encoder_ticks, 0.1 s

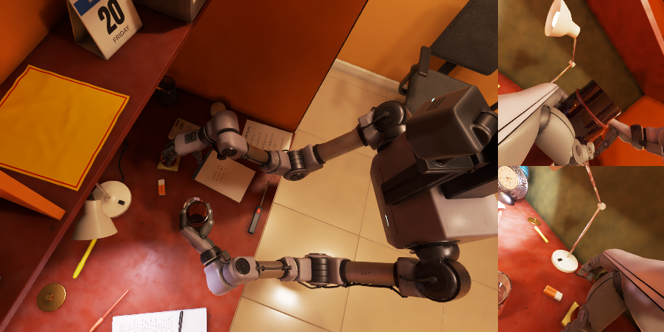R joints 40 -6 92 0 -86 0, 670 -212 173, 15 8 -98, 99 5 16, 89, tips 15 -5 124, 25 98 126, 5 99 125, -15 98 122, -38 93 108. L joints 33 -10 89 66 -68 30, 624 -38 240, -19 -98 -6, -98 19 -7, 23, tips 15 -22 122, 22 -64 124, 5 -55 122, -12 -62 120, -34 -75 109. Torso joints 339. Base. Camera 616 215 1125, -16 -39 -91, -99 8 14
2505,1982,3090,2046,1071,2048,89,15,-5,124,25,98,126,5,99,125,-15,98,122,-38,93,108,2422,1935,3059,2793,1274,2386,23,15,-22,122,22,-64,124,5,-55,122,-12,-62,120,-34,-75,109,339,0,0,2048

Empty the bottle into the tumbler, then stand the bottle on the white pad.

2505,1982,3090,2046,1071,2048,89,15,-5,124,25,98,126,5,99,125,-16,98,122,-39,96,106,2422,1936,3064,2796,1269,2403,8,19,-57,110,20,-40,116,5,-52,120,-12,-60,120,-33,-71,109,339,0,0,2048
